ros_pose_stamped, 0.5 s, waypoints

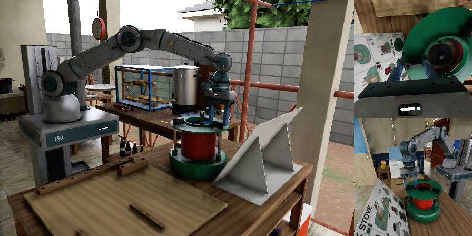R 628 371 1023, 0 0 -100, -100 -3 0, 55. Camera 1156 -418 1279, -67 70 -26, 72 69 2
pose: {position: {x: 0.6279, y: 0.3709, z: 1.0229}, orientation: {x: 0.716, y: -0.698, z: 0.000, w: 0.001}}
gripper: {position: 0.0553}

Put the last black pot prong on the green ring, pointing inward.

pose: {position: {x: 0.6219, y: 0.3670, z: 1.0706}, orientation: {x: 0.716, y: -0.698, z: 0.001, w: 0.001}}
